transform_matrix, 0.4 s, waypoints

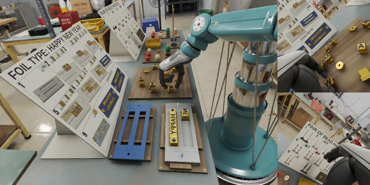R 464 -89 320, 0 0 -100, 100 0 0, 96, tips 15 -12 123, 21 106 124, 4 106 125. L 307 297 29, 0 0 -100, -95 -30 0, 14, tips 15 -26 125, 15 -67 125, 6 -44 74. Base. Camera 170 821 379, 38 -73 -56, -92 -38 -13
right matrix: -0.001 1.000 0.000 0.464 1.000 0.001 0.000 -0.089 0.000 0.000 -1.000 0.320; gripper: 0.096; thumb: 0.015 -0.012 0.123; index: 0.021 0.106 0.124; middle: 0.004 0.106 0.125
left matrix: 0.297 -0.955 -0.002 0.307 -0.955 -0.297 0.000 0.297 0.000 0.002 -1.000 0.029; gripper: 0.014; thumb: 0.015 -0.026 0.125; index: 0.015 -0.067 0.125; middle: 0.006 -0.044 0.074
base: 0.000 0.000 0.000

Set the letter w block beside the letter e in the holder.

left matrix: 0.297 -0.955 -0.001 0.308 -0.955 -0.297 0.000 0.297 0.000 0.001 -1.000 0.023; index: 0.015 -0.068 0.125
